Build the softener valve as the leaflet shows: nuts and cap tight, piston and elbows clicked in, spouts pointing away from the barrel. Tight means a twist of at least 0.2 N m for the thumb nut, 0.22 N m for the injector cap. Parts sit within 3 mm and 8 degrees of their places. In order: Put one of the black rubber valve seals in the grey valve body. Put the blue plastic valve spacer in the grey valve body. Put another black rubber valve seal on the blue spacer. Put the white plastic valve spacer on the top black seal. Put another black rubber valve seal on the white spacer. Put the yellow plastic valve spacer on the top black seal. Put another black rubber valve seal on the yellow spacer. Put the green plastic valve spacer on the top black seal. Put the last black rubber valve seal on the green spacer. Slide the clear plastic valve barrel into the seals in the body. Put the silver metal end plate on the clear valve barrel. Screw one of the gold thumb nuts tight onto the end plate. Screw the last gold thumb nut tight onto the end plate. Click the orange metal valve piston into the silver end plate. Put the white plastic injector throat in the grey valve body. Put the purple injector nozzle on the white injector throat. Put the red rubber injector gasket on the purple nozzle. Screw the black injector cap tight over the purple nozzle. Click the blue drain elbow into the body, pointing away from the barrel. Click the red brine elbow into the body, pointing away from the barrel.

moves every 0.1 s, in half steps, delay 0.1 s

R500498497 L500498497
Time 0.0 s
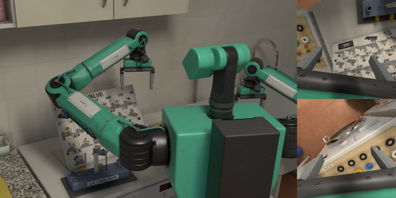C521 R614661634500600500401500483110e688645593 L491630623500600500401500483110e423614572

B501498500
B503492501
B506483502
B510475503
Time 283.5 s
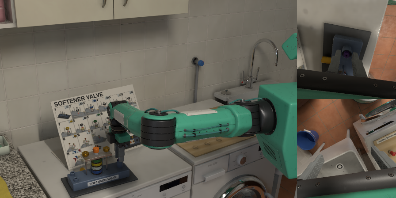C521 R705661691500600500403500475110e785637657 L474692586500600500546500411026e509617501

L537464539500494500500
L557470563500492500500
L567480575500492500500
L569490579500492500500e462528557
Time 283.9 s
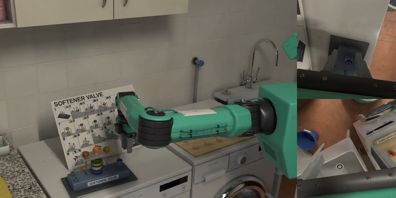C521 R705661691500600500403500475110e785637657 L482686596500600500550500414040e507618505

L569498579500492500500
L569502579500490500500
L570504577500490500500
L570506577501492499500
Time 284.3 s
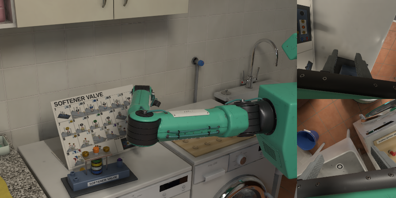C521 R705661691500600500403500475110e785637657 L497686614499600500556500417040e498624518

L569510579501492499500
L569512579500492500500
L570514577500492500500
L569514579500490500500
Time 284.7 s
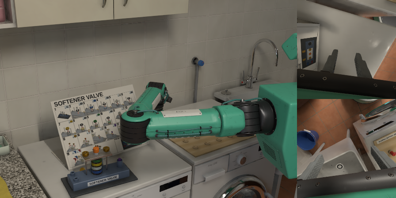C521 R705661691500600500403500475110e785637657 L513688632500600500561500421040e491632538

L567516578500490500500
L567518578500492500500e496538605
L566520576501492499500e505532605
L567522578503492500500e512534606
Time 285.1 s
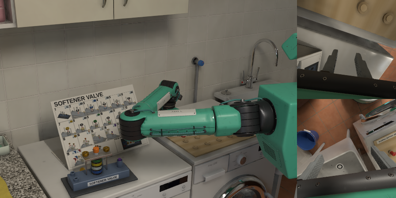C521 R705661691500600500403500475110e785637657 L527693649500600499567500426040e489641561

L567526578501492501500
L566526573500490500500
L560526568500492500500
L548526554501494501500
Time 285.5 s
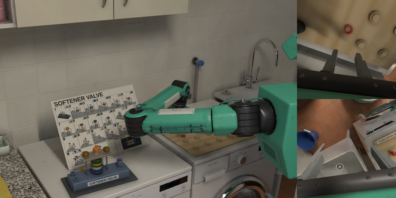C521 R705661691500600500403500475110e785637657 L542698666500600499572500430040e493649583

L533518535503496500500
L518510519
L507504507501498499500
hold
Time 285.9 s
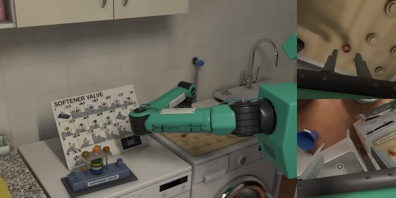C521 R705661691500600500403500475110e785637657 L548702673500600500574500432040e497653594

L500498497500500500500
hold
L500502497
L500510500
L500520500
